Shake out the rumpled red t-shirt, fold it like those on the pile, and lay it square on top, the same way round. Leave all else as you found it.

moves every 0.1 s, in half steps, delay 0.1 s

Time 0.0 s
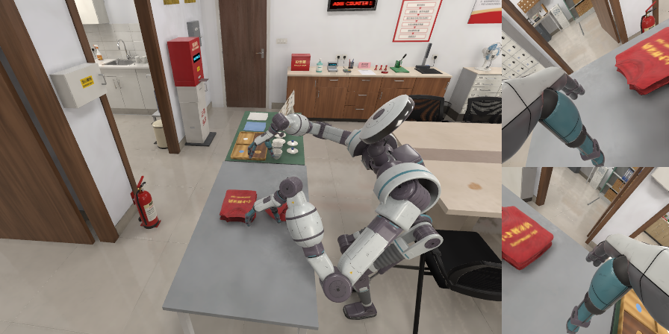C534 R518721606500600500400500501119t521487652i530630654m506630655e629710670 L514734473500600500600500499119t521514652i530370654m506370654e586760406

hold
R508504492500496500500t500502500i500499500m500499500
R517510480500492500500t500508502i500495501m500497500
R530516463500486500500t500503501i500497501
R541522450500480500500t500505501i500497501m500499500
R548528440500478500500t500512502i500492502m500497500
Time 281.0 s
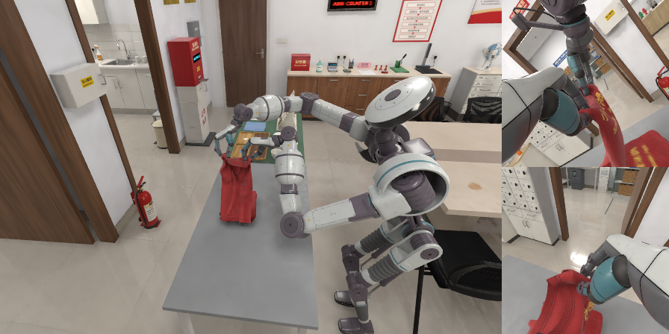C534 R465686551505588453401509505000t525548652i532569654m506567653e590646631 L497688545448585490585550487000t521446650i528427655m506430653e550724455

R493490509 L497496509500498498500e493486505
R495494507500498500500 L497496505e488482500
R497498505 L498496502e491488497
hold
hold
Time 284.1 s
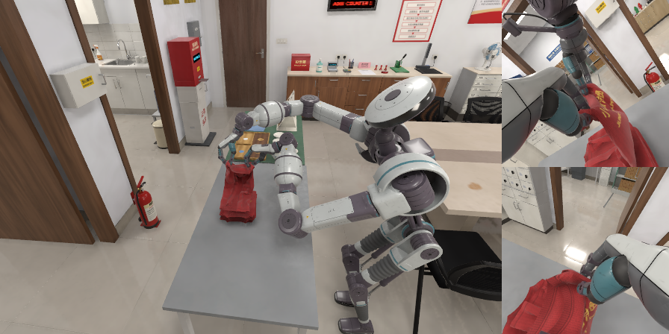C534 R468706562509593464401511504000t525548652i532569654m506567653e592651633 L501706556454589493589545488000t521446650i528427655m506430653e548722454

R492526437512498500500 L490522441503502493500
R494528440514498498500e461490470 L493526444503502493500e507522442
R495530446512498498500e462490468 L494530450503502493500e507520444
R494534450512498498500 L495534454503500491500e512520447
R495540454512498498500 L493538457501500492500
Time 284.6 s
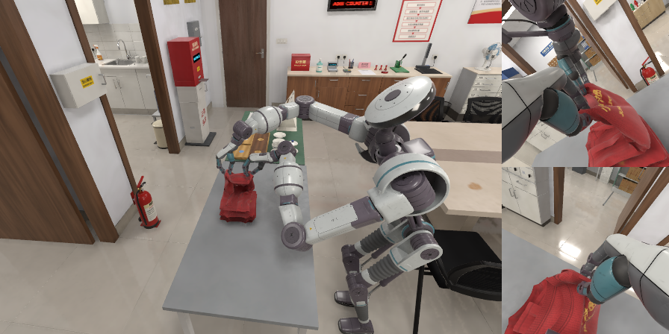C534 R467713547510596475401511503000t525548652i532569654m506567653e583649626 L499713543459591496591540487000t521446650i528427655m506430653e550728440

R493538455512498500500 L493538459501500494500
R493544457512500498500 L494544461501502494500
R494544461512500498500 L494542463501502494500
R494544466510498498500 L494544466501500494500
R497548470510498500500 L495546472503500493500e528532471
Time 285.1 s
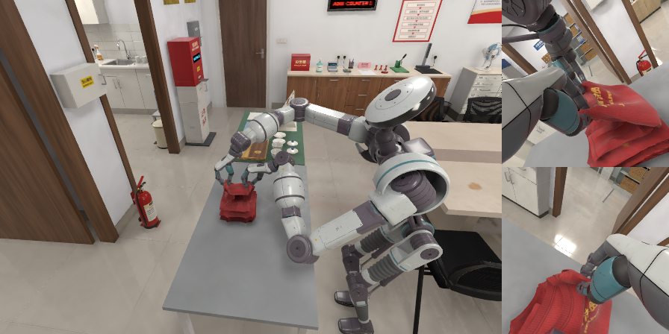C534 R466724537512598485401512504000t525548652i532569654m506567653e574651617 L498724532465594497593534486000t521446650i528427655m506430653e555734428

R495550472510498500500 L496552476501500494500e530534473
R498550474510498500500 L496552478501500494500
R497542482508498501500 L495542483
R498534490506500501500 L496534488502500498500
R499518494 L499518496
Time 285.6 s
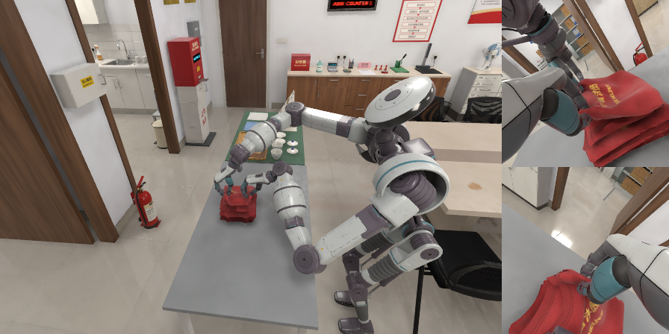C534 R465736530512599494401512503000t525548652i532569654m506567652e568655610 L497737526470595498595530487000t521446650i528427655m506431653e562741421

hold
hold
hold
hold
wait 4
R495510495502502498500 L495512495499502496500
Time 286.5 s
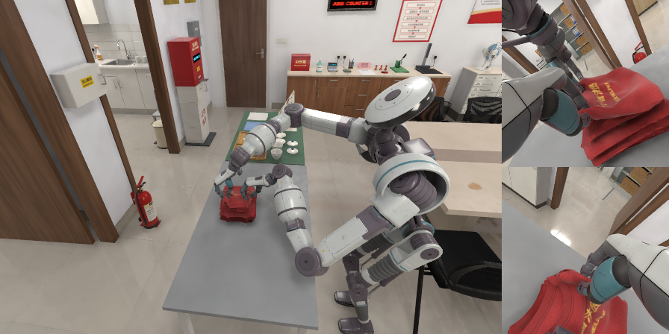C534 R465739530511599495401512504000t525548652i532569654m506567652e567656609 L497739526470595499595530487000t521446650i528427655m506431653e563742420

R490520491 L492522489501502494500
R490528487502502500500 L490530487501500494500
R492528489501500504500 L492530489501500496500
R495526493501500506500 L497528492499500496500e504502487
R498522498501500506500 L499524492499500496500
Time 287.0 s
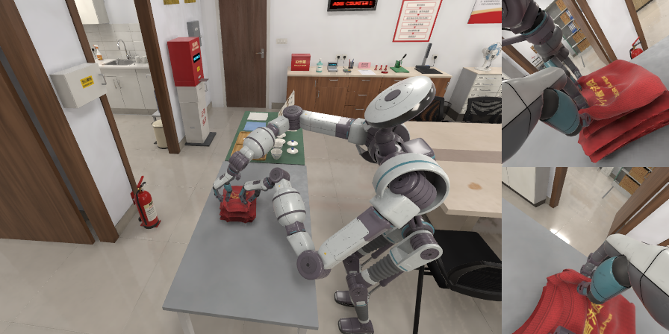C534 R463744527511599496401511505000t525548652i532569654m506566652e565658606 L495745523474597500596525486000t521446650i528427655m506431653e565743417

R500512498
L502506498
hold
hold
hold
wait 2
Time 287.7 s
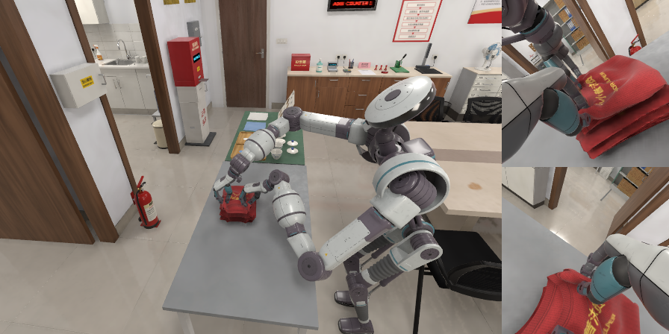C534 R463746527509600496401509505000t525548652i532569654m506566652e565660606 L495748523476597499596524486000t521446650i528427655m506431653e565744416

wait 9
R498504500t501529488i497481492m500493497e497496496 L500500500500500498500t504479490i501522491m500508496
R496508501500500502500t499518494i497489496m500498499e497498496 L502500500499500496500t502490496i501514495m500504498
R492506501t497501499i498501499m500506501 L504498499499500494500t501506502i501503499m500497501
R490504502t497497500i499502500m500506502 L508500499499500494500t500511503i501500500
R490498502498500502500t497493500i500506500m500509502 L508498501499500496500t500516503i501497500m500493501
R492498499t498495501i500504501m500504502 L508498501499500496500t500511502i501499500m500497501
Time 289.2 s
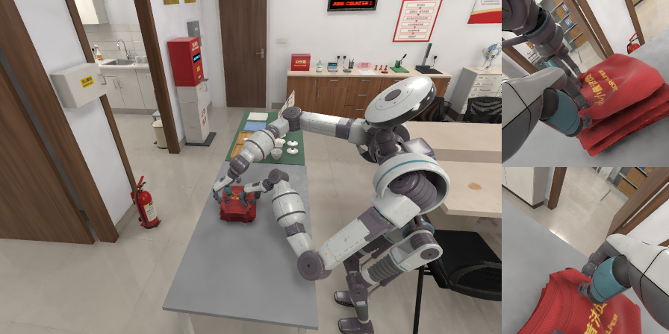C534 R461748527508600496400508505004t523546653i530571654m506571653e564660605 L496747522479598499597521486003t522451652i529427655m506428654e565743416

R492496501500500502500t499493500i500506500m500505500 L508496499499500494500i500496499m500495500
R490494502500500502500t499495500i500502500m500501500 L508494499499500494500t500501500i500498499m500499500
R492492501501500504500t500495500i500504500m500504500 L508490499499500494500t500502500i500495500m500496500
R494486501501500504500t501500500i500501500m500502500 L508486499t500501500i500499501m500499500
R496476501501500504500t501498500i500505500m500505500 L506476499500500498500t500504500i500497500m500496500
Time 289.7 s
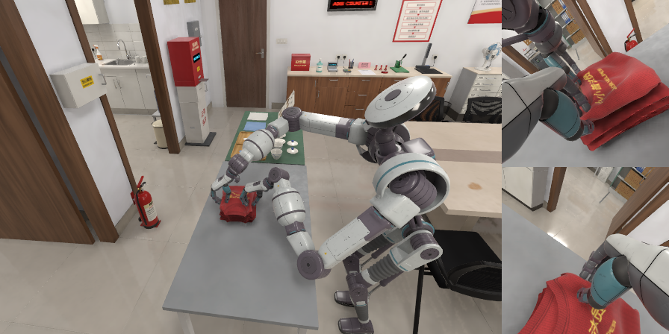C534 R459746527506600496400506505020t521537653i530577654m506577655e564660605 L499746522483599499598516486019t522462653i530422654m506423655e565743418

R496464501501500506500t501500500i500502500m500502500 L504464499t500501500i499500500m500499500
R498456500501500508500t500496500i500505500m500505500 L504454499t500504500i500496500m500496500
R498452500499500508500t500493500i500507500m500507500 L504454499t500507500i500494500m500493500
R498468500t500492500i500508500m500508500 L502470500t500509500i500492500m500491500e485486507
R500490500500500502500t500494500 L500488500
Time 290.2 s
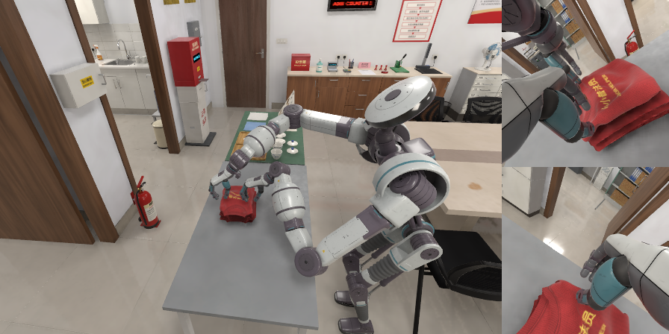C534 R458737528500600496400501505030t521533653i530583654m506583655e565656607 L500737522484599499598516486029t521466653i530417655m506417655e562741420

Lm500497500
L500500500
hold
hold
R500492502 L500494488500506502500i500499500
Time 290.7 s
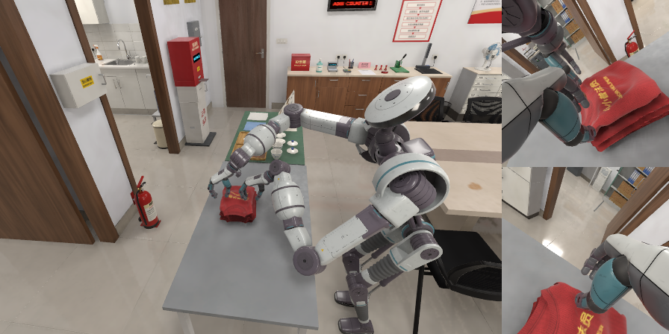C534 R458736528499600496400500505041t521527653i530589654m506589655e565655607 L500736522484599499598516486041t521473653i530412655m506411655e561740420

R501486506 L497486472501514504500t500501500m500499500
R502478510 L496480454503524506500i500498500
R504474513500500502500 L495476442503530508500i500499500
R507474515 L492480437503532508500t500502500i500498500m500498500e513482393
R507476517 L487484435503534508500t500501500i500499500m500499500
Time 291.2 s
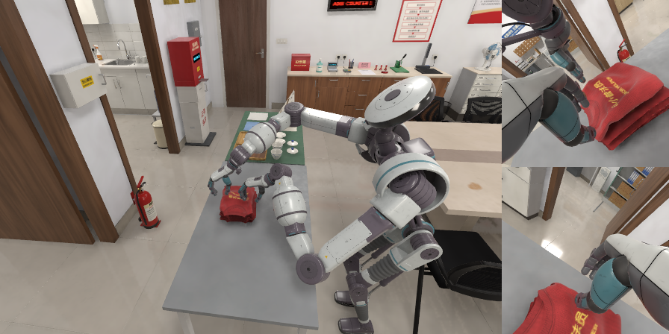C534 R458732530499600496400499505041t521527653i530589654m506589655e567653609 L499732514480598502594520471043t521474653i530410655m506410655e562738407

R507480517500500500500 L485494436505534507500t500503500i500498500m500498500
R505484519 L483500436507534507500t500501500i500499500m500499500
R507486519500500502500 L481506436509534505500t500503500i500498500m500498500
R508484521 L477508437509534505500t500501500i500499500m500499500
R508486521e515488516 L473510435507534507500t500503500i500498500m500497500
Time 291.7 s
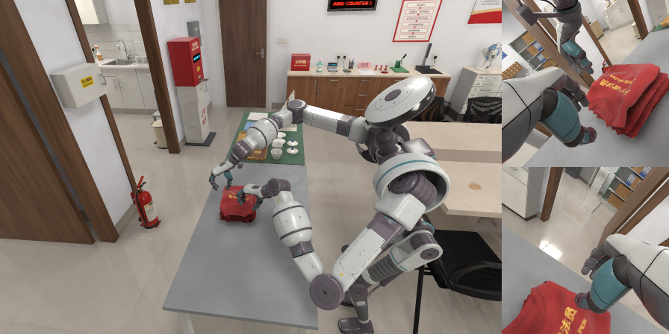C534 R460727534498600497400498505041t521527653i530589654m506589655e570651613 L496730498475596512579527446048t521476653i530408655m506408655e569733380

R506486523e512486512 L469512436507534507500t500501500i500499500m500499500
R508488523500500500500 L467512436509534505500t500503500i500497500m500497500
R508488523 L466512439509534505500t500501500i500499500m500499500
R510490525500500502500 L468516440509534505500t500503500i500497500m500497500
R510488525 L468518442509534505500t500501500i500499500m500499500
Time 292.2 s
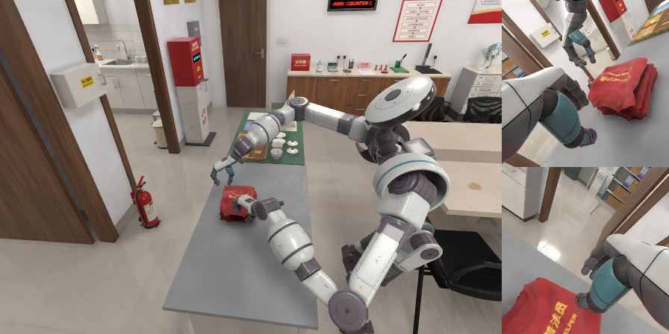C534 R462723540497600497400497505041t521527653i530589654m506589655e574649618 L489733483475594525558535426053t521479653i530405655m506405655e577721358

R510488527 L467524445511534502500t501504500i500497500m500497500
R512490526 L465528445511534502500t501501500i500499500m500499500
R513490528500500502500 L465532445511534502500t500504500i500496500m500496500
R513490528 L465536449508532501500t500501500i500499500m500499500
R510490527 L471532462508526501500t500504500i500497500m500497500
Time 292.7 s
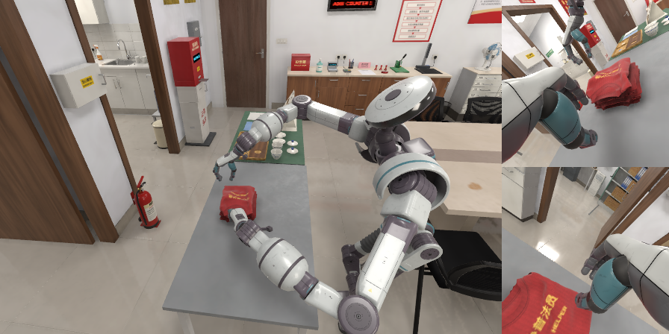C534 R464720547495600497400495505041t521527653i530589654m506589655e580648623 L481738469481590539532543415059t521482653i530402655m505402655e580715350

R507494519 L480524475506520501500
R504498510 L490514486t500502500
hold
hold
hold
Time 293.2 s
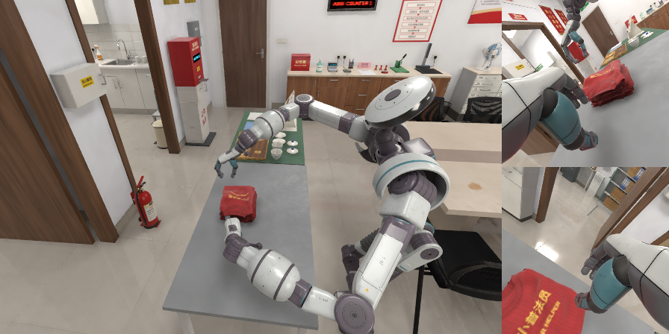C534 R466719551495600497400495505041t521527653i530589654m506589655e583648626 L477743463487588545519547414065t521485653i530400655m505399655e579719354

Li500499500
Lt520493501i501487499m500494501
Lt553464492i503464493m500479502
Lt567436473i505442480m500447496
Lt547416451i506441469m501430481
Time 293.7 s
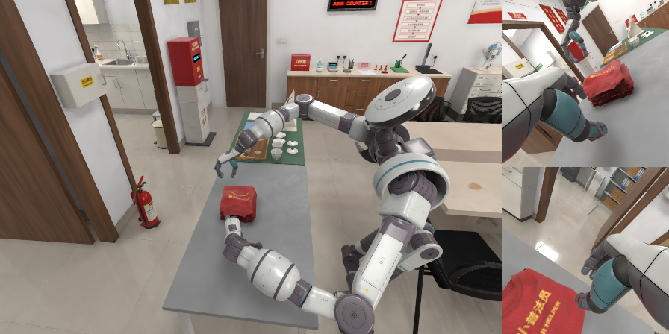C534 R466719551495600497400495505041t521527653i530589654m506589655e583648626 L477743463487588545519547414066t558467652i532376652m505385657e579719354

Lt498415443i504464477m501442475
Lt481444460
Lt483475482i502492492m500487489
Lt492493496m500491491
R502498502t500498500i500501500m500501500 L498502502t497498499i501495495
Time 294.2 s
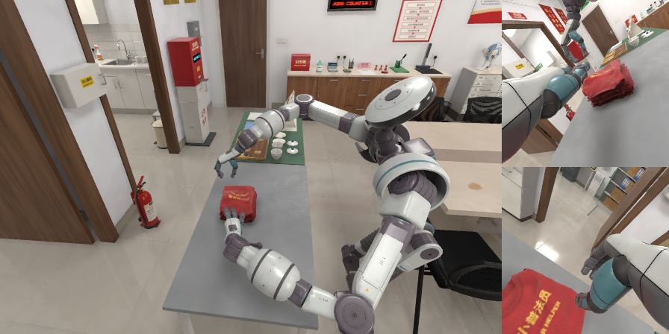C534 R466719551495600497400495505041t521527653i530589654m506589655e583648626 L477743463487588545519547414032t575373592i537326623m506315631e579719354

R506496513i500502500m500502500 L497502517500502500500t497499500
R510492527500502502500i500501500m500501500 L496502537500506500500t501501500
R520486545500504502500t500496500i500504500m500504500 L494504562500508500500t500500501
R528482558500504502500t500498500i500501500m500501500e546490535 L491508581500508500500t500500501
R533480566498504502500t500496500i500504500m500504500e555488540 L490510589500510500500e455510560
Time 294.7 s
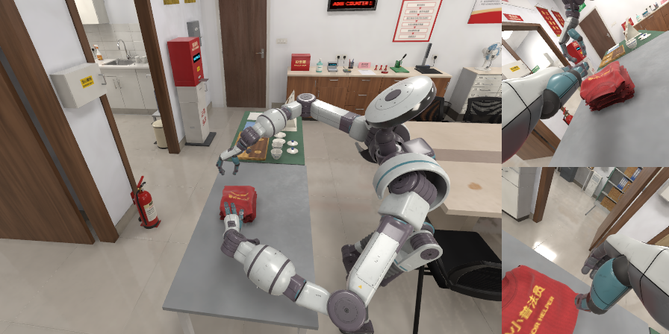C534 R469717558494600497400494507047t521524653i530592654m506592655e587647629 L476744472489588546515547413036t574373592i538322620m506311626e575721360

R537480565t500499500i500501500m500501500 L492512588500510498500t498499500
R537480565500502502500t500496500i500504500m500504500 L490506587500510500500
R539488567500504502500t500499500i500501500m500501500 L492514588500510500500t501500500
R539488567500504502500t501496500i500504500m500504500 L490510589500510500500t499500500
R540488568500504502500t501499500i500501500m500501500 L491510593500510500500
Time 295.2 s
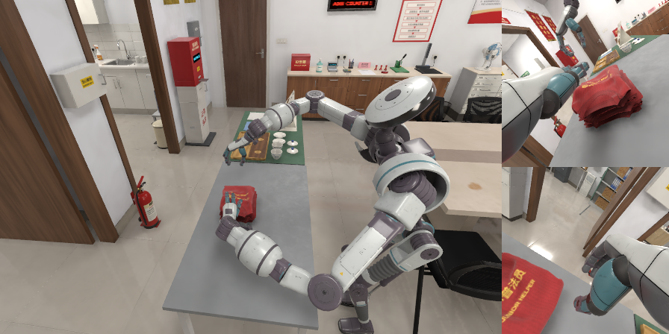C534 R478712575491600497401491510053t521521653i530595655m506595655e602646639 L473747495494588547507547412036t574373592i538323620m506311626e564724377

R544490570500506502500t500496500i500504500m500504500e568500531 L492510597500508500500t497499500e460500577
R547490573500506502500t500499500i500501500m500501500e572500531 L490512601500508500500t498499500
R550490573500506502500t500496500i500504500m500504500e574504528 L490512597500510500500
R552494570500506502500t500499500i500501500m500501500e578508528 L493516592500510498500t501500500
R554494570500506502500t500496500i500504500m500504500 L494518576500508500500t500500499
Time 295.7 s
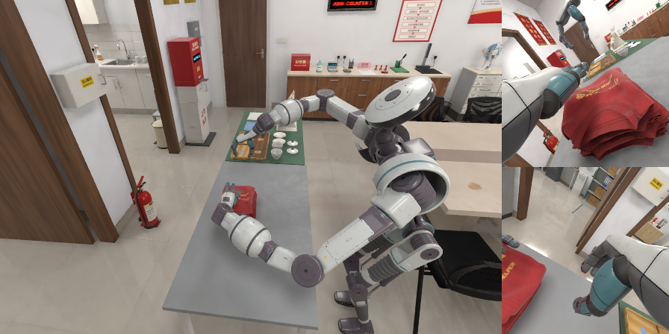C534 R490709594488599498402489515061t521517653i530599655m505599655e620647648 L471750520499588547500547412035t573372592i538323620m506311626e553725398

R556498568500506502500t500499500i500501500m500501500 L495520558500506500500t499500500
R561496563500508502500t500496500i500504500m500504500 L498526539t501500500
R562500557500508502500t500499500i500501500m500501500 L501528528t499499500
R554500546502506502500t500495500i500504500m500504500 L501530516t499499500
R540500534502506502500t500493500i500506500m500506500 L499522506
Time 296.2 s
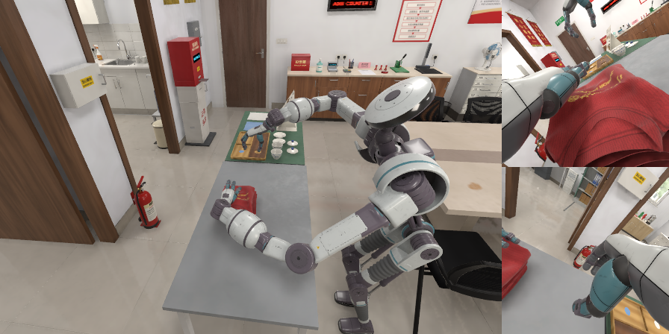C534 R505709610486599499403486521068t521514653i530602655m505603655e641651654 L470757533502588547497547412036t575373592i538322620m506311626e550726413

R521500517t500490500i500509500m500509500 Lt498499500
Rt500489500i500511500m500511500 L500504500t500500501
Rt500489500i500511500m500511500
Rt500489500i500511500m500511500 Lt501500500
Rt500489500i500507501m500511500
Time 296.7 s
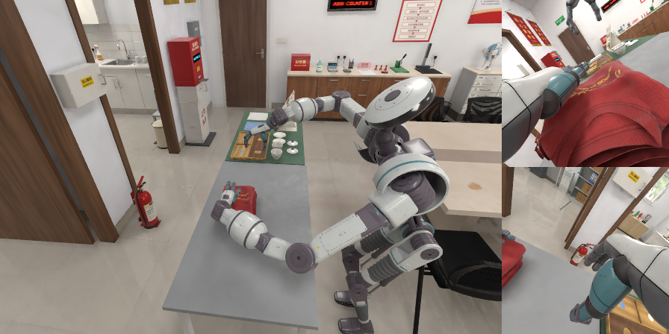C534 R508709614485599500404485523097t521499653i530617655m505617655e648652655 L470759533502588547497547412036t574373592i538323620m506311626e550727414

Rt501489499i500506501m501511500 L500500502t498499500
Ri500506499m501508499
Ri500506498
hold
hold
Lt501500500
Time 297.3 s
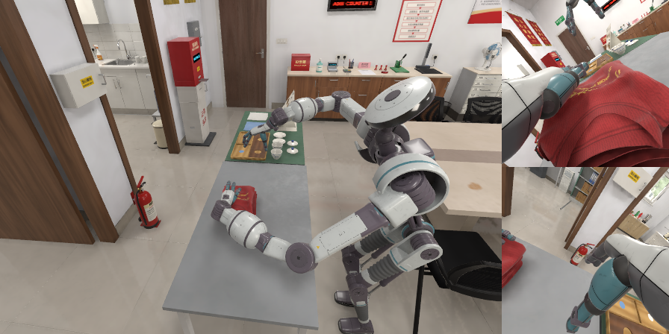C534 R508709614485599500404486523119t522487652i530625655m506630654e648652655 L470759534501588547497547412036t574373592i538323620m506311626e550727414

Rt500499500
Lt499500500
Lt496499500
hold
L500504500t494497500i500499499
L500508500t497498500
L500512500t498499500i500499498
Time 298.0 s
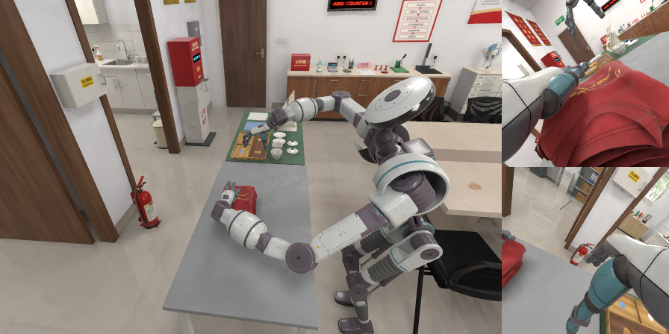C534 R508709614485599500404486523119t522486652i530625655m506630654e648652655 L470759534501588547497547412035t571372592i538322619m506311626e550727414

L500512500t501500500i500501500
L500514500t499500500i500501501
L498512498t501501500
L498512498
L498512500t498499500
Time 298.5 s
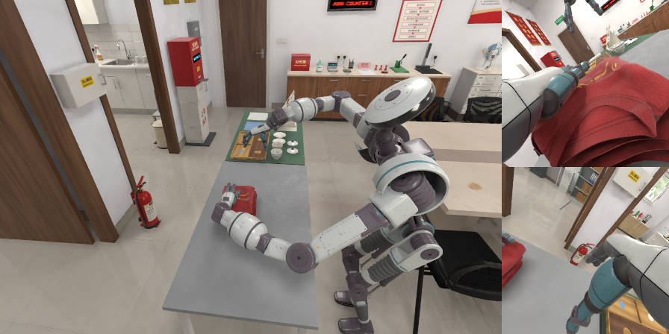C534 R508709614485599500404486523119t522486652i530625655m506630654e648652655 L470763533502588547497547412036t575373592i538322619m506311626e551728415

L500512500
L500512500t498499500
L500512500t500500499
L500512500t501500500
L500512500
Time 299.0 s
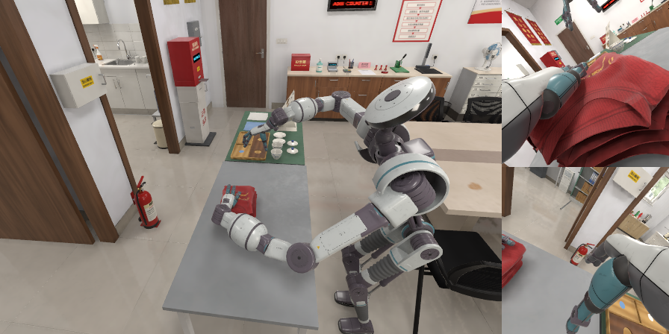C534 R508709614485599500404486523119t522486652i530625655m506630654e648652655 L470766534502588547497547412035t572372591i538323619m506311626e552729416

L500512500
L500512502t499500500
L500512502e498494502
L500514500e498494502
L500512498e500500502
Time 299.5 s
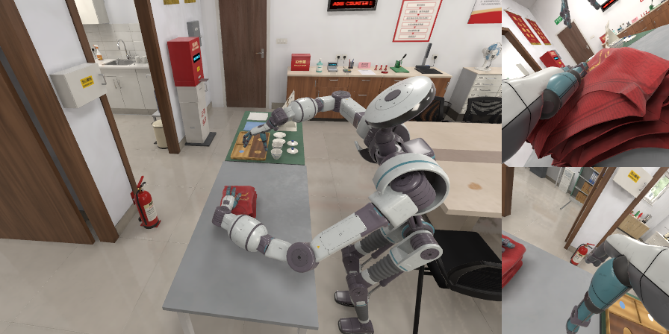C534 R508709614485599500404486523119t522486652i530625655m506630654e648652655 L469769534501588547497547412035t572372592i538323620m506311626e552729417

L502514500
L500512502
L498510502
L500514500
L500514500
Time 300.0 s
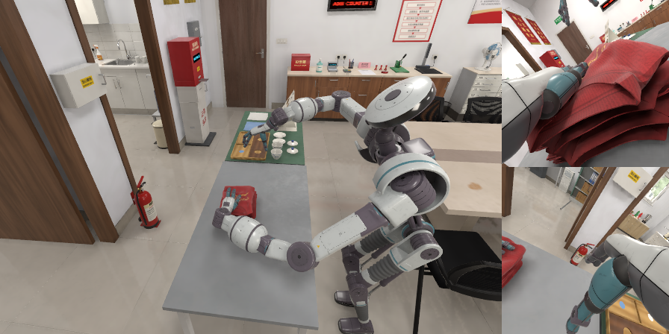C534 R508709614485599500404486523119t522486652i530625655m506630654e647652655 L469772534502588547497547412035t572372591i538323619m506311626e553730418

L500514498498502500500
L500514500
L500514500
L500518500
L500500500500500500500i500501501
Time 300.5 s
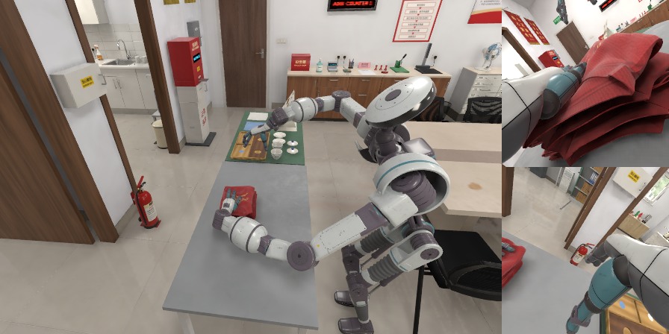C534 R509709614485599500404486523119t522486652i530625655m506630654e647652655 L469774534502588547496547412036t572372591i538322619m506310625e553730420

Lt500500501
Li500502501
hold
Lm501501501
Lt501501501
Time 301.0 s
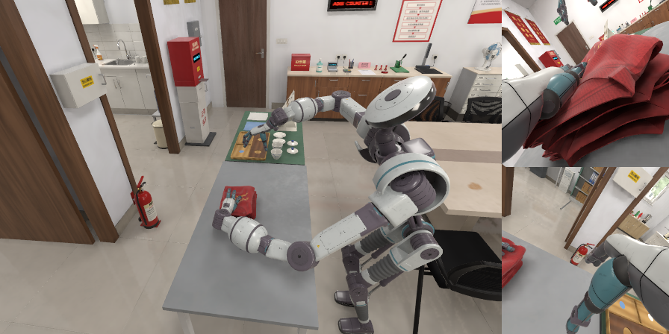C534 R508709614485599500404486523119t522486652i530625655m506630654e647652655 L470774534502588547496547412035t573372592i538323619m506310625e553731419

Lm501501501
Li500500501
Lm500501501
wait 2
L500492498498500500500m500500501
L500480498t499500500
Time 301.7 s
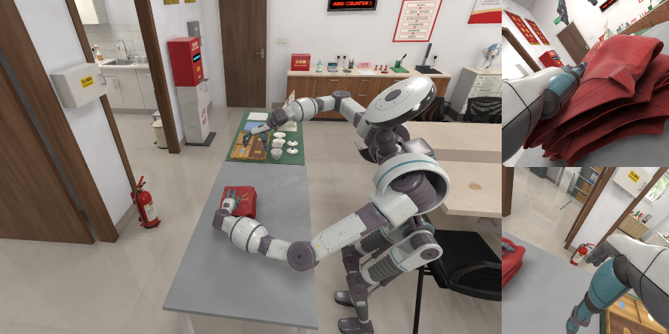C534 R508709614485599500404486523119t522486652i530625655m506630654e648652655 L470774534502588547496547412036t574373592i538323619m506311626e553731419

L500462498498498500500t499499499
L500452500
L504442497
L509444494t499500500m500500499
L517450491e496488464
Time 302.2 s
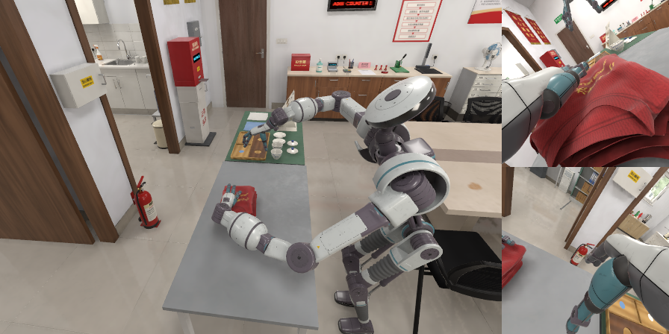C534 R508709614485599500404486523119t522486652i530625655m506630654e648652655 L470762533501589546497546411035t573372591i538323620m506311627e552728416

L525460490500500500500e502492463
L533474491e508500464
L541482491
L549492492
L554492493
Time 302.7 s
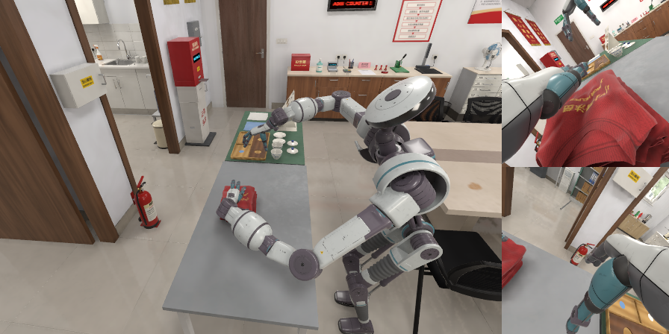C534 R508709614485599500404486523119t522486652i530625655m506630654e648652655 L478754531501589546497546411035t572372592i538323620m506311626e553727406

L550498494
L537498494
L522500496
hold
hold
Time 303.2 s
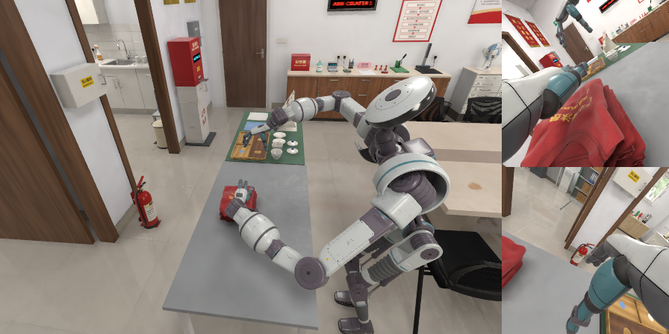C534 R508709614485599500404486523119t522486652i530625655m506630654e648652655 L488754530501589546497546411035t572372592i538323620m506311626e557730399

hold
L510512514
L521524527502500500500
L523534529e509516515
L515536520e508514511
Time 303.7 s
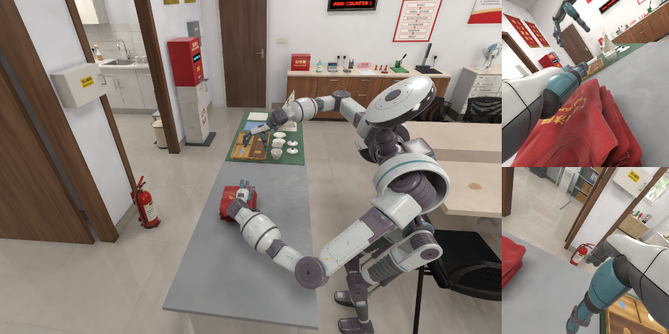C534 R508709614485599500404486523119t522486652i530625655m506630654e647652655 L490757533502588547497547412035t572372592i538323620m506311626e558732401

L510542513e510516511
L507546507e512518512
L503528504e507510507
hold
L500502500500502500500
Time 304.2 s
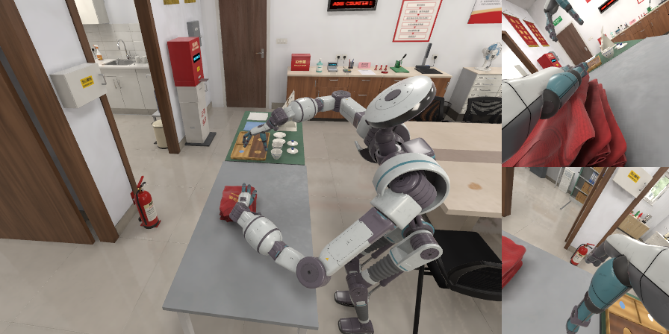C534 R508709614485599500404486523119t522486652i530625655m506630654e648652655 L492766536502588547497547412035t572372592i538323620m506311626e561735403

hold
L500500500500500500500
hold
hold
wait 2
L500502500
